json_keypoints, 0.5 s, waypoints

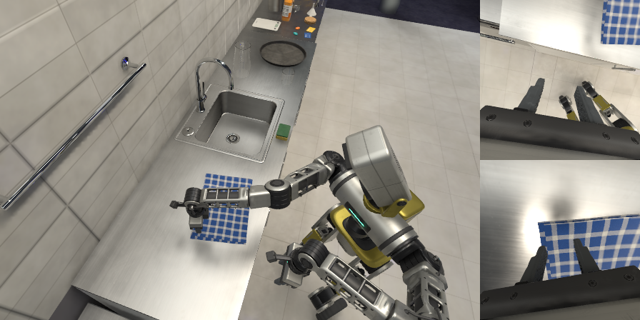R 590 -304 58, -1 0 -100, -42 -91 1, 46. L 436 30 205, 18 -18 -97, -71 -71 0, 52. Camera 699 195 1096, -31 -54 -78, -89 46 3
{"right": {"points": [590.8, -303.8, 177.8, 603.6, -274.3, 57.7, 575.8, -333.7, 58.0]}, "left": {"points": [414.0, 52.2, 321.3, 410.4, 5.0, 205.4, 461.3, 55.9, 205.4]}}

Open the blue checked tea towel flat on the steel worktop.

{"right": {"points": [606.4, -317.5, 136.0, 623.9, -289.5, 16.1, 587.9, -344.4, 16.0]}, "left": {"points": [414.1, 52.2, 321.3, 410.4, 5.0, 205.3, 461.3, 55.9, 205.3]}}
